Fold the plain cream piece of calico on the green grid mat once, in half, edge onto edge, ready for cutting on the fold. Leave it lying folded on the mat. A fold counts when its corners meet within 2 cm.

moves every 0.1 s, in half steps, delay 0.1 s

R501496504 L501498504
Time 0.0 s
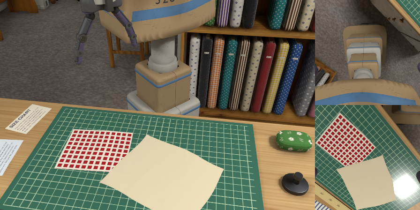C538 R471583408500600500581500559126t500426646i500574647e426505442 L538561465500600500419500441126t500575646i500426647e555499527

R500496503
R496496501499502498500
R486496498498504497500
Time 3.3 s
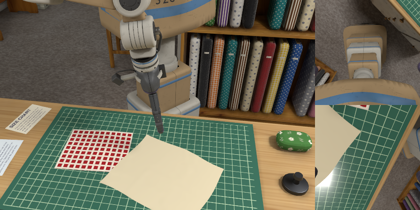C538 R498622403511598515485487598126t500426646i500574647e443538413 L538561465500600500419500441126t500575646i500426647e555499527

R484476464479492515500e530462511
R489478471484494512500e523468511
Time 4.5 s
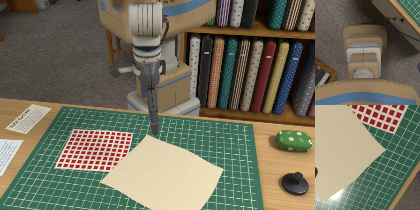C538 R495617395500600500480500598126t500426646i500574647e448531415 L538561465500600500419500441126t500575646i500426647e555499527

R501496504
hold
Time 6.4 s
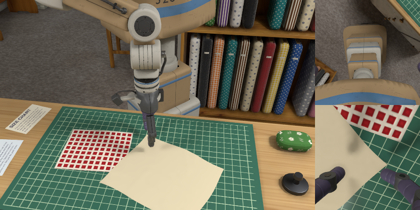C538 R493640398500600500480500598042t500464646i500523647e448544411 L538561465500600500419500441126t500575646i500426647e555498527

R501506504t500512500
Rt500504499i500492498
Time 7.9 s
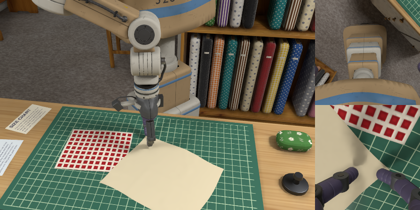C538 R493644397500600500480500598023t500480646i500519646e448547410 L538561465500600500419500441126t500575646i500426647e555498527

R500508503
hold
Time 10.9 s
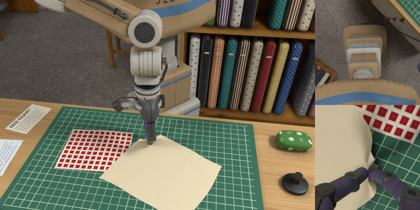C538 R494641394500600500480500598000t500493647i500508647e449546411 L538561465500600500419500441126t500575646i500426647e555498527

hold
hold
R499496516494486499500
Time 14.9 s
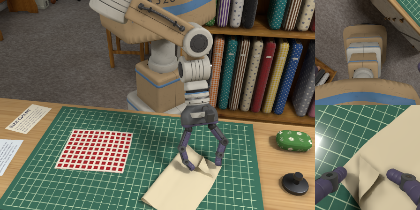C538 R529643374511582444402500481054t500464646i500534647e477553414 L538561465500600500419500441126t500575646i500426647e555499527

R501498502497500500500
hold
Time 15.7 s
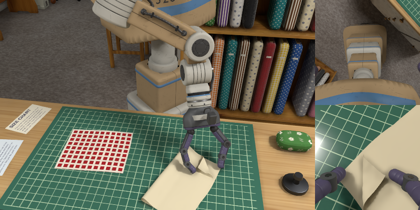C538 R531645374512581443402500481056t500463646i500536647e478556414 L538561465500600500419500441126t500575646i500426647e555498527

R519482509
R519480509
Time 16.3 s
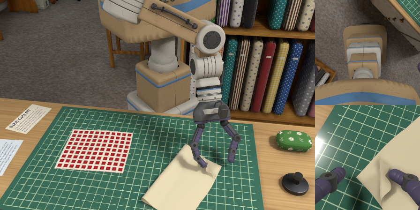C538 R538642376512581443402500481056t500463646i500536647e485555417 L538561465500600500419500441126t500575646i500426647e555498527

R527496510
R528504512
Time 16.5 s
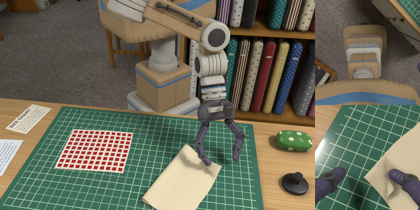C538 R540641376512581443402500481056t500463646i500536647e486555418 L538561465500600500419500441126t500575646i500426647e555498527

R527510513
R525512511
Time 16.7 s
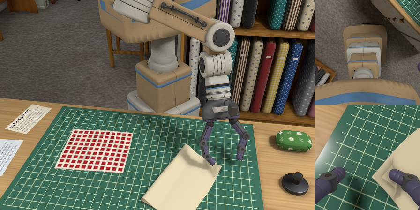C538 R543642377512581443402500481056t500463646i500536647e489556420 L538561465500600500419500441126t500575646i500426647e555498527

R525510511
R519494509
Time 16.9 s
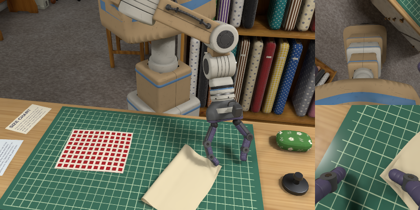C538 R546644378511581443402500481056t500463646i500536647e491558421 L538561465500600500419500441126t500575646i500426647e555499527

R511474505
R498460501
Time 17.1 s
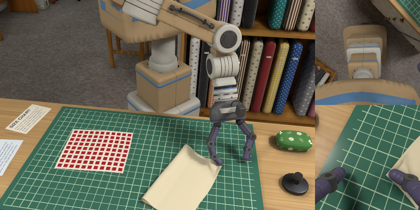C538 R547643378512581443402500481056t500463646i500536647e493559422 L538561465500600500419500441126t500575646i500426647e555499527

R482462498
R456474490
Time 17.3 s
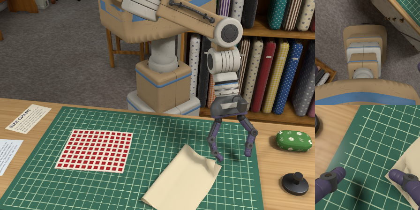C538 R546638378512581443402500481056t500463646i500536647e491555421 L538561466500600500419500441126t500575646i500426647e555499527

R438492486
R446510487
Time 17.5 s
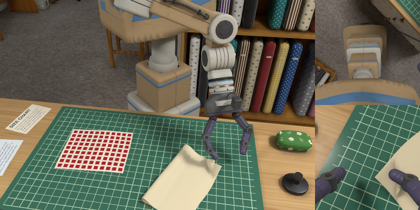C538 R540638376512581442402500480056t500463646i500536647e486553418 L538561466500600500419500441126t500575646i500426647e555498527

R468522493
R487516499
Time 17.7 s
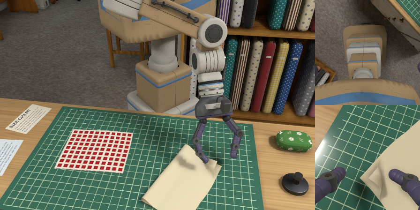C538 R536640375512581443402501481056t500463646i500536647e483554417 L538561465500600500419500441126t500575646i500426647e555499527

hold
hold
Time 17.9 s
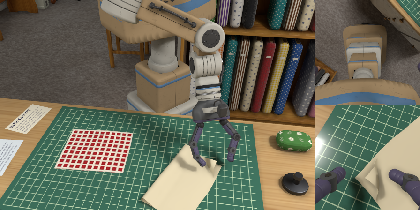C538 R536641375512581443402500481056t500463646i500536647e483555416 L538561465500600500419500441126t500575646i500426647e555498527

hold
hold
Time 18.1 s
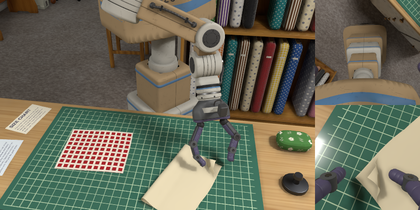C538 R536641375512581443402500481056t500463646i500536647e483554416 L538561465500600500419500441126t500575646i500426647e555498527

R501506504
R505514506
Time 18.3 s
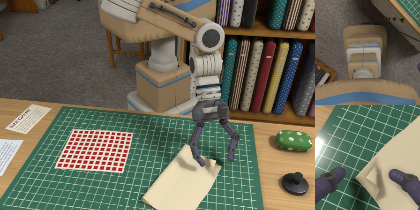C538 R536641375512581443402500481056t500463646i500536647e483554416 L538561465500600500419500441126t500575646i500426647e555498527

R517510510
R528502512
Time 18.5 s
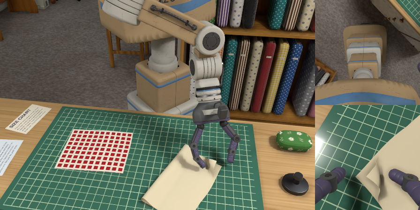C538 R537643376512581443402500481056t500463646i500536647e483556417 L538561465500600500419500441126t500575646i500426647e555498527

R534502513
R533504511
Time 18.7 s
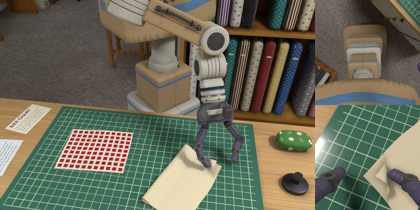C538 R540644377512581443402500481056t500463646i500536647e486557418 L538561465500600500419500441126t500575646i500426647e555498527

R533504511
R533500511
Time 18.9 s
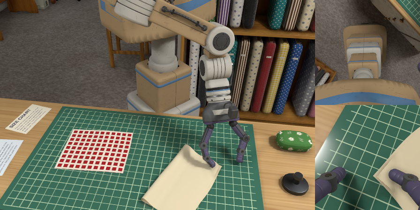C538 R543644377511581443402500481056t500463646i500536647e489558420 L538561465500600500419500441126t500575646i500426647e555498527

R527486510
R517470507
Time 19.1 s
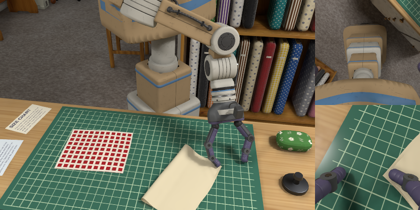C538 R547645378511581443402500481056t500463646i500536647e492559422 L538561465500600500419500441126t500575646i500426647e555499527

R500460503
R483462500
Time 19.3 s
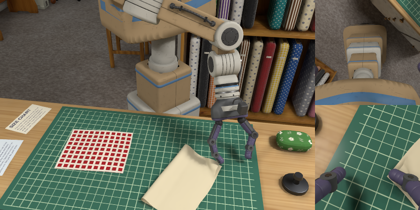C538 R548640378512581443402500481056t500463646i500536647e493557422 L538561465500600500419500441126t500575646i500426647e555499527

R455476493
R437492488
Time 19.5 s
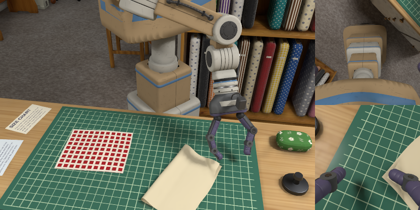C538 R546638378512581443402500480056t500463646i500536647e492555422 L538561466500600500419500441126t500575646i500426647e555499527

R447510489
R467520495
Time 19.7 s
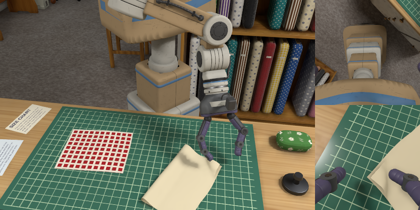C538 R538639376512581443402501480056t500463646i500536647e484554417 L538561465500600500419500441126t500575646i500426647e555498527

R487516499
hold
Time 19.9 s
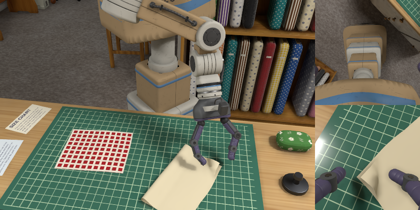C538 R536641376512581443402500481056t500463646i500536647e483555416 L538561465500600500419500441126t500575646i500426647e555498527

hold
hold
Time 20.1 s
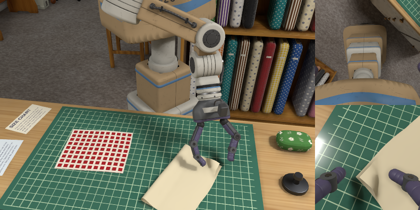C538 R536641376512581443402500481056t500463646i500536647e483555416 L538561465500600500419500441126t500575646i500426647e555498527

hold
R497472507
R492448513
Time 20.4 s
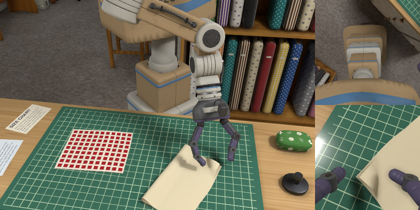C538 R536641376512581443402500481056t500463646i500536647e482554416 L538561465500600500419500441126t500575646i500426647e555499527

R478434528510500503500
R465428544519500506500
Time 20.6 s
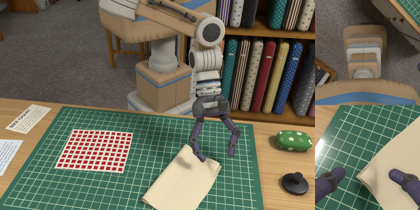C538 R536636376512581443402501480056t500463646i500536647e481552416 L538561465500600500419500441126t500575646i500426647e555498527

R459426552525500507500e460438499
R457426553526500506500e464426508
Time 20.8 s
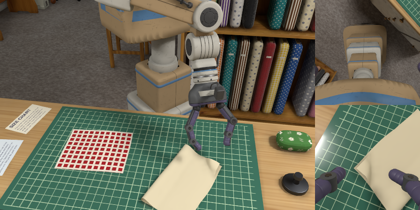C538 R531628382511586450402500480056t500463646i500536647e475543415 L538561465500600500419500441126t500575646i500426647e555499527

R457426553526502506500e466418517
R460430554526502506500e467426519
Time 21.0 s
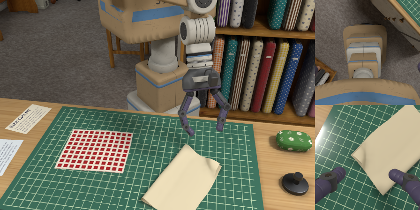C538 R527621387509590457402501480056t500463646i500536647e471534417 L538561465500600500419500441126t500575646i500426647e555499527

R472456537518500504500e481456514
R489482515
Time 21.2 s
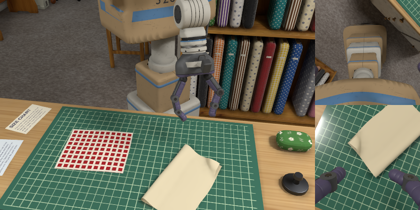C538 R523615391508592463402501480056t500463646i500536647e469531418 L538561465500600500419500441126t500575646i500426647e555499527

R498496504
hold
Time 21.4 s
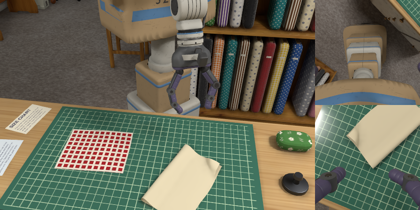C538 R522614393508594466402501480056t500463646i500536647e467528419 L538561466500600500419500441126t500575646i500426647e555499527

hold
hold
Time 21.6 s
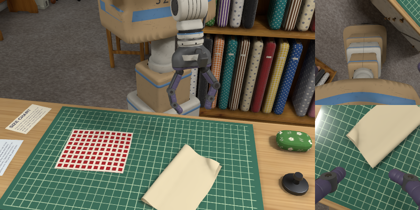C538 R522614393507594466402501480056t500463646i500536647e468528419 L538561465500600500419500441126t500575646i500426647e555499527

hold
hold
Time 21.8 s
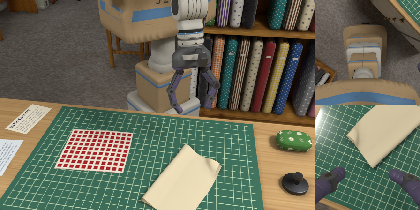C538 R522613393507594466402500480056t500463646i500536647e468528419 L538561465500600500419500441126t500575646i500426647e555499527

hold
hold
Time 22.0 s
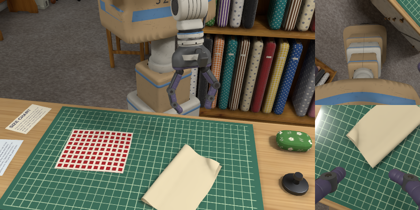C538 R522613393507594466402500480056t500463646i500536647e468528419 L538561465500600500419500441126t500575646i500426647e555499527

hold
hold
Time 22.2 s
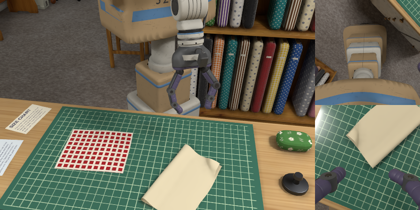C538 R522613393507594466402500480056t500463646i500536647e468528419 L538561465500600500419500441126t500575646i500426647e555499527

hold
hold
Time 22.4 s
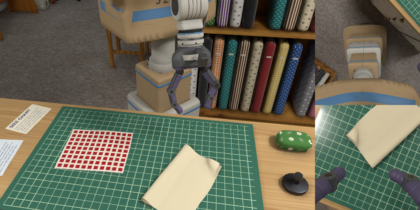C538 R522613393507594466402500480056t500463646i500536647e468528419 L538561465500600500419500441126t500575646i500426647e555499527

done
